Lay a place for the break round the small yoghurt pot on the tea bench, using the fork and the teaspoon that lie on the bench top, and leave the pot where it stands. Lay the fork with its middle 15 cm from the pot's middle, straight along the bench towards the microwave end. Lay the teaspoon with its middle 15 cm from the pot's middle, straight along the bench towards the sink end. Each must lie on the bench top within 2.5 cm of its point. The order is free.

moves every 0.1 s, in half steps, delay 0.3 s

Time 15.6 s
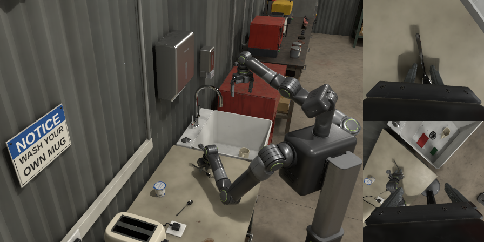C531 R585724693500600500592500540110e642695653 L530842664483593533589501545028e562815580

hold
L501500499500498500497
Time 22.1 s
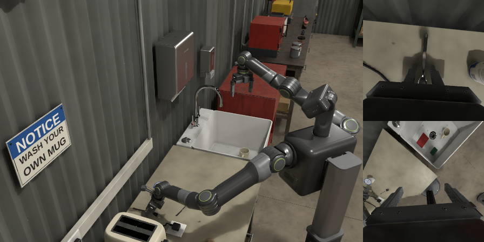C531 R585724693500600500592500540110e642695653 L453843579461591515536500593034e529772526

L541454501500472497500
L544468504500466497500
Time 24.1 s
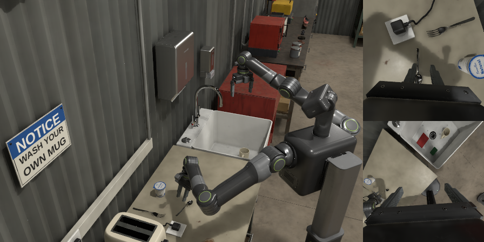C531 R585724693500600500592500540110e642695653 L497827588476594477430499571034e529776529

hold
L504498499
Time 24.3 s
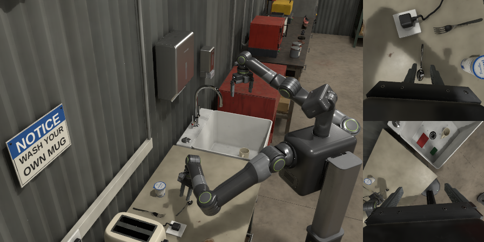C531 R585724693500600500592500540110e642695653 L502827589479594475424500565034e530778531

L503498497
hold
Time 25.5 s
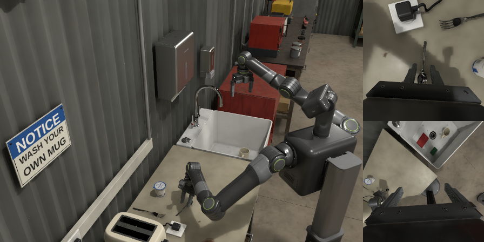C531 R585724693500600500592500540110e642695653 L502839587479594475425501566034e536788531

L501500499
hold
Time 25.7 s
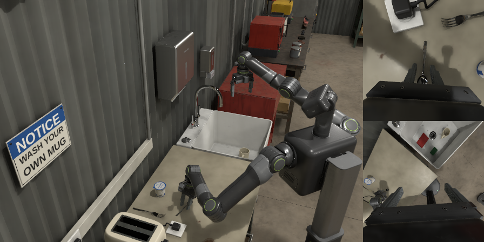C531 R585724693500600500592500540110e642695653 L501843586479595475425500566034e537790530

L501498499
L503498500500500500497
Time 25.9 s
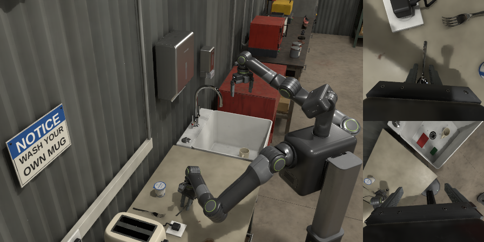C531 R585724693500600500592500540110e642695653 L501843586478595476425500566015e538790530

hold
hold
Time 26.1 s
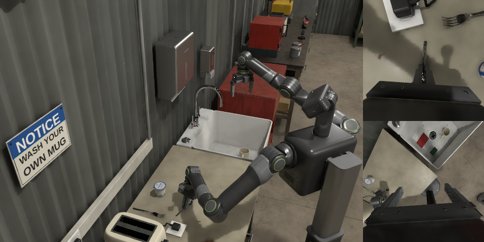C531 R586724693500600500592500540110e642695653 L501843586478595476425500566006e538790530

L503498497500500500506
hold
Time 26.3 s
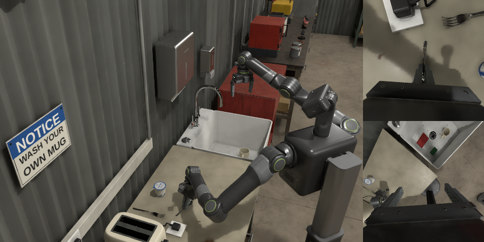C531 R585724693500600500592500540110e642695653 L501843586478595475425500566005e538790531

L503484500
L503460503
L500438511500506500500
L496428527500516500500
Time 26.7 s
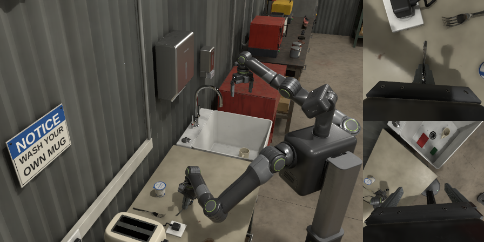C531 R585724693500600500592500540110e642695653 L501843586479595475425500566005e538790530

L490432541500526503500
L486450548500534503500
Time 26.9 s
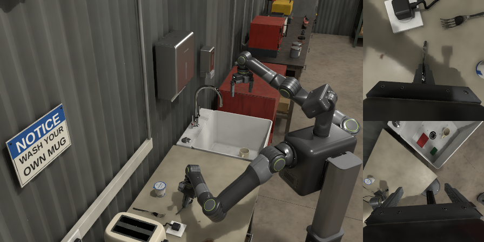C531 R585724693500600500592500540110e642695653 L501840587478595476425500566005e536787530

L483464554499536501500
L483472557499536501500
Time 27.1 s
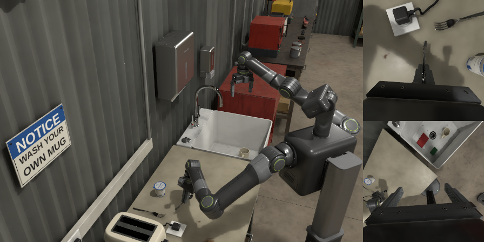C531 R585724693500600500592500540110e642695653 L500832590477595477429500570005e532783532

L482476558500536503500
L482480561500538503500
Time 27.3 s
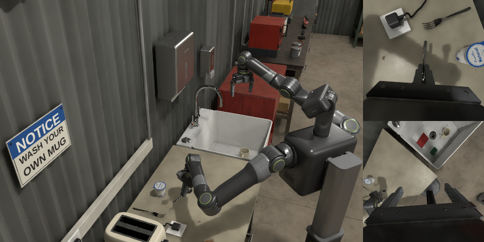C531 R585724693500600500592500540110e642695653 L498826595473594480439499579005e531782535

L483484562500538503500
L483488562500536503500
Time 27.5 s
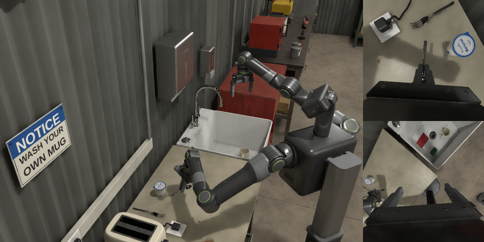C531 R585724693500600500592500540110e642695653 L496823601471594483450500587005e530784541

L482492564501536501500
L482496564501536501500
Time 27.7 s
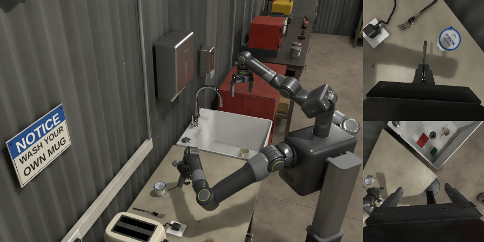C531 R585724693500600500592500540110e642695653 L493821610467594489467500594005e530787549

L483502562500538503500
L483506562500538503500
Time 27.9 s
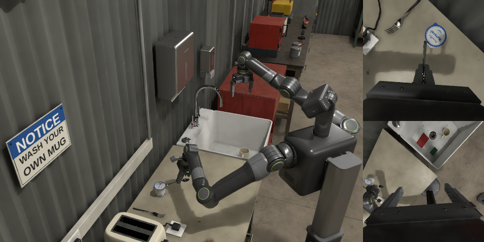C531 R585724693500600500592500540110e642695653 L491820615466594492476500597005e530788552

L483510562500536503500
L485514561501536504500
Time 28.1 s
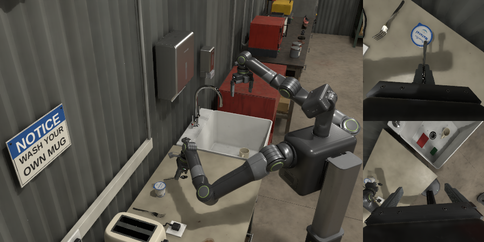C531 R585724693500600500592500540110e642695653 L489820623465594497490500599005e531790558

L486518559501536504500
L484524558501532501500
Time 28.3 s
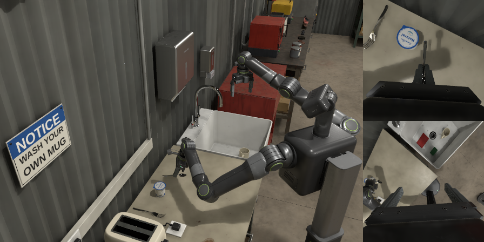C531 R585724693500600500592500540110e642695653 L487821630464593502505500600005e532791563

L487530550501524501500
L492534534501512501500
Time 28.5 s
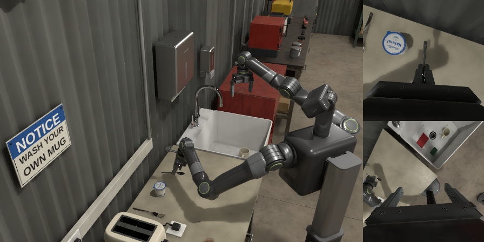C531 R585724693500600500592500540110e642695653 L485823637464593506518500598005e533792568

L497528517
L501512504
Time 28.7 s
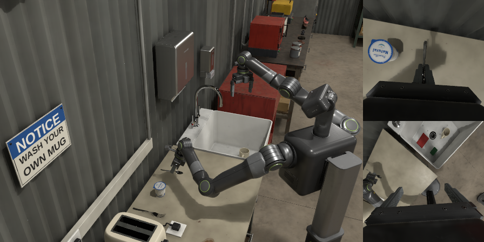C531 R585724693500600500592500540110e642695653 L483826643465593511531500595005e534793574

hold
L504496499500500500500
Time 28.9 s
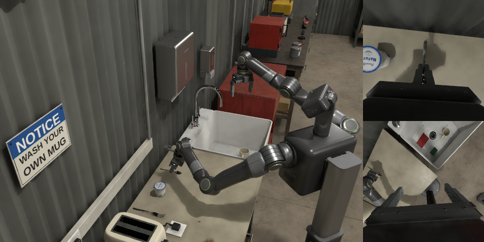C531 R585724693500600500592500540110e642695653 L481830648465593513536500593005e536794577

hold
L501508501
